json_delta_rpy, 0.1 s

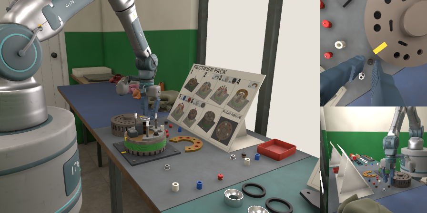R 386 466 39, -1 0 -100, -85 53 1, 21. Camera 328 -632 399, 10 96 -27, 99 -11 0

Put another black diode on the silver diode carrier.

{"arm": {"position": {"x": -0.2, "y": -0.1, "z": -1.2}}}
